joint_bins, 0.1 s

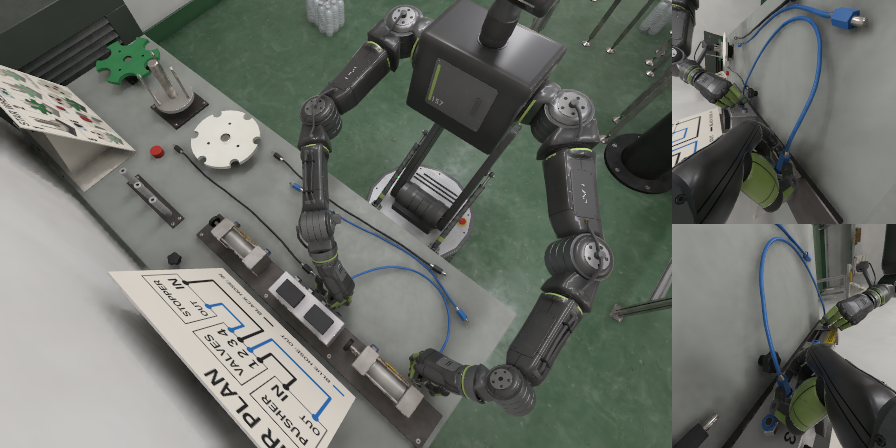R joints 79 5 -77 51 85 -51 -76, 666 61 37, 61 -2 -79, -19 97 -17, 2, tips 22 35 106, 18 58 108, 6 45 63, -10 43 56, -22 42 51. L joints 79 40 -73 41 115 -71 -125, 665 336 37, 58 0 -81, 24 96 16, 2, tips 22 -35 105, 18 -58 108, 6 -45 62, -10 -43 56, -22 -42 51. Torso joints 330. Base. Camera 749 200 885, -28 -28 -92, -66 75 -3

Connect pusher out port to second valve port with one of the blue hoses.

128 128 128 129 128 128 129 0 128 122 130 127 134 130 128 128 128 128 128 128 128 128 128 127 130 128 131 128 129 129 0 128 133 130 127 123 130 128 128 128 128 128 128 128 128 128 128 128 128 128
